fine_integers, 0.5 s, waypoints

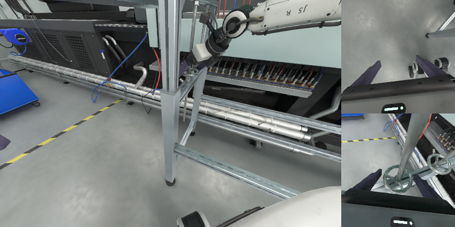R 619 -272 799, 64 19 -74, 29 -96 0, 117. L 416 348 788, 0 0 -100, 0 -100 0, 128. Camera 150 -28 1001, 72 -25 -65, -33 -94 0
61949,-27209,79942,-28061,-4199,-10847,11715,41573,34835,78818,-31411,-12,9,12800

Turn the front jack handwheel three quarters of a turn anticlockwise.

61884,-27861,79969,-30014,3933,-11558,8515,41583,34825,78823,-31412,-11,-9,12800
